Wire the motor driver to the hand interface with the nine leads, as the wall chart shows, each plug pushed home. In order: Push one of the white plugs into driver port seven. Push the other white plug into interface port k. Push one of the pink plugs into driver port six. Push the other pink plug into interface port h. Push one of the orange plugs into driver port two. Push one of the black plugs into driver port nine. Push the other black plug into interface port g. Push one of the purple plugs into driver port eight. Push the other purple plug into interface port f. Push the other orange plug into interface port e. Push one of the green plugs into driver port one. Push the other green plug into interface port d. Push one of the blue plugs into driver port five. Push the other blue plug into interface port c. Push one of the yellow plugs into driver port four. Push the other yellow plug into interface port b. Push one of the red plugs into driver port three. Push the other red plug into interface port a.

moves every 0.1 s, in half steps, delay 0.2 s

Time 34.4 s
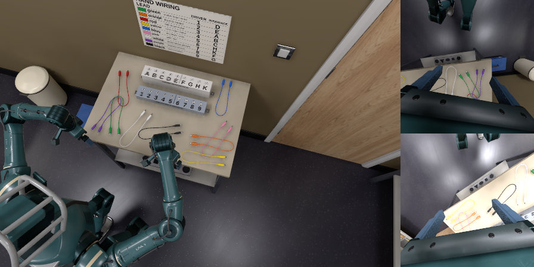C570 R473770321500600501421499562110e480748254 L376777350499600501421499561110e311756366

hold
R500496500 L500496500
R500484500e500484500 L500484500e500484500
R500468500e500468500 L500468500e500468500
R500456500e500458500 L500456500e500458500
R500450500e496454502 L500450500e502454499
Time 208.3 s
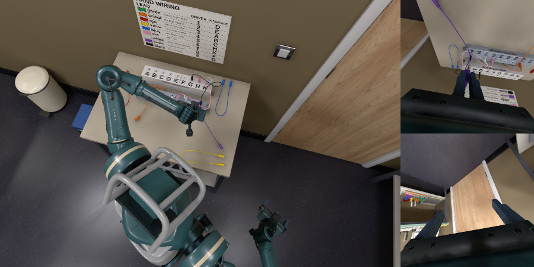C570 R597814270553570548434499575110e567748174 L504774381518584552407498536010e427699375

L493542570515500494500
L494538572515500494500
L492536573513500495500
L492534573511500496500
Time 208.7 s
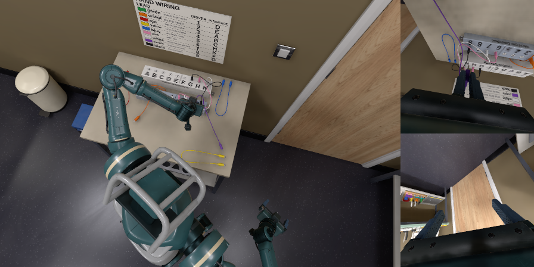C570 R597814270553570548434499575110e567748174 L503784396522576561407499536010e427705379

L493540570510500497500
L494548563
L498558554
L501560543
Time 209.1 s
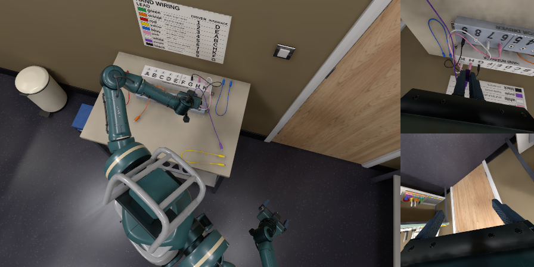C570 R597814270553570548434499575110e567748174 L501793411524571567407498535010e425713383

L501538522
L500512504
hold
L500500500
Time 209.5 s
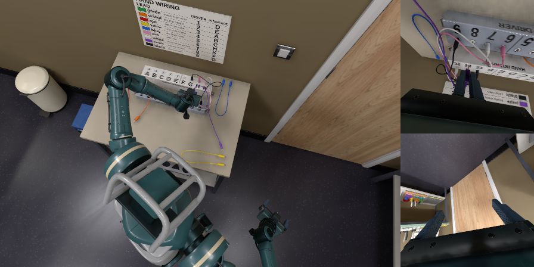C570 R597814270553570548434499575110e567748174 L501803419524570567407498535010e427719386

hold
hold
hold
hold
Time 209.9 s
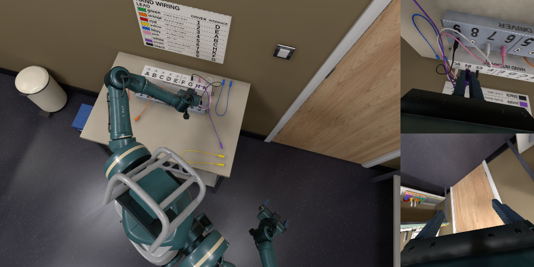C570 R597814270553570548434499575110e567748174 L501803419524570567407498535010e427719386

L502518499
L502536499
L501542497
L501540497
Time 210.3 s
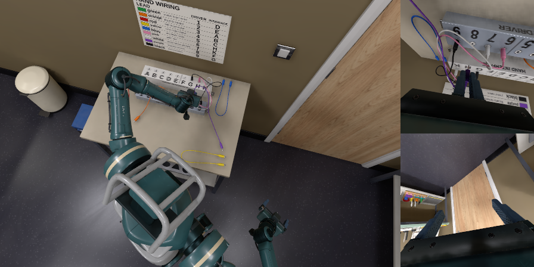C570 R597814270553570548434499575110e567748174 L501806419524570567406498535010e428720386

L499538494
L498538492e519516506
L499528494
L500520496
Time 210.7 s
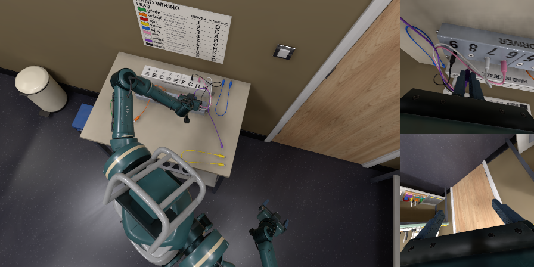C570 R597814270553570548434499575110e567748174 L501815418524570567406498535010e432725388

hold
hold
hold
hold
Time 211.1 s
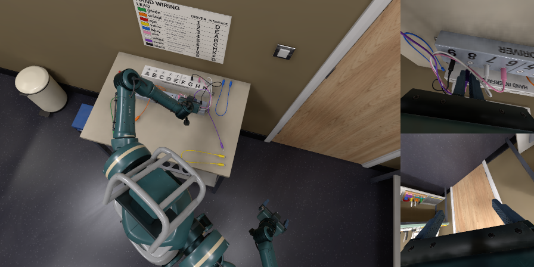C570 R597814270553570548434499575110e567748174 L501818417524570567407498535010e434727389

L496504502
L495508503
hold
hold
hold
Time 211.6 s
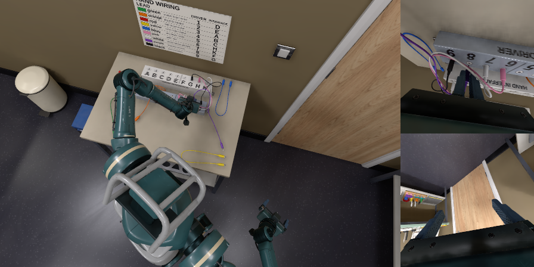C570 R597814270553570548434499575110e567748174 L501819417524570567407498535010e434727389

L500500500
L500502500
L500504500
L500506500
L502506499
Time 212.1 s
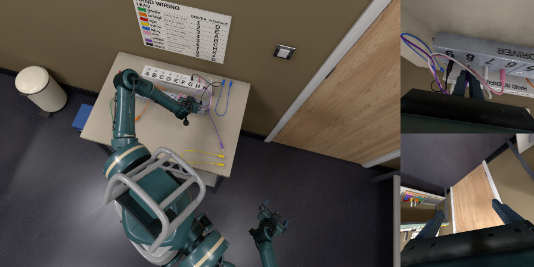C570 R597814270553570548434499575110e567748174 L501820417524570567406498535010e434727389

L501506497
L500510500e509500500
L498510501
hold
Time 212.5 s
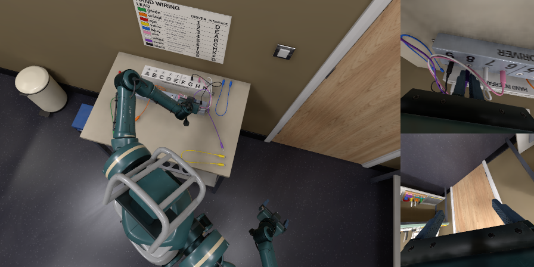C570 R597814270553570548434499575110e567748174 L501820417524570567406498535010e435728389

L498506501
hold
hold
hold
